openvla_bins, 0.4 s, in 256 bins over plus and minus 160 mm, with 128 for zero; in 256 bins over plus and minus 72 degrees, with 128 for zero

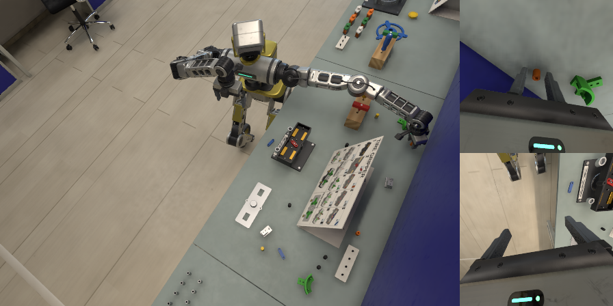R 6 -228 1275, 13 46 88, 90 31 -30, 110. L 859 -49 1370, 34 43 84, -7 -88 48, 36. Base. Camera 1316, -13 -46 -88

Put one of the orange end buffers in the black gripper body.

128 128 128 128 128 128 255 128 128 128 128 128 128 1 128 128 128
